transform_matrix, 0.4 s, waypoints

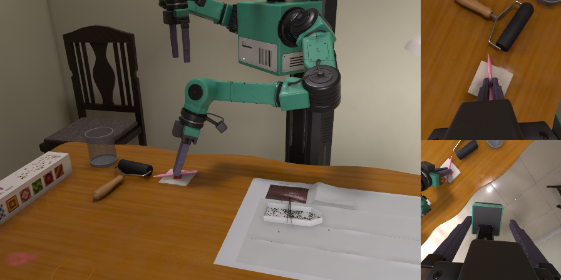R 386 -20 284, 0 0 -100, 0 -100 0, 80. L 509 196 23, 33 -10 -94, -29 -96 0, 7. Camera 837 1106 513, -40 -83 -39, -89 45 -5
right matrix: 1.000 0.000 -0.002 0.386 0.000 -1.000 -0.001 -0.020 -0.002 0.001 -1.000 0.284; gripper: 0.080
left matrix: 0.900 -0.285 0.329 0.509 -0.267 -0.958 -0.100 0.196 0.344 0.002 -0.939 0.023; gripper: 0.007

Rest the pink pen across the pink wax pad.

right matrix: 1.000 0.000 -0.003 0.386 0.000 -1.000 -0.003 -0.020 -0.003 0.003 -1.000 0.284
left matrix: 0.900 -0.285 0.331 0.509 -0.268 -0.959 -0.097 0.197 0.345 -0.001 -0.939 0.021; gripper: 0.022
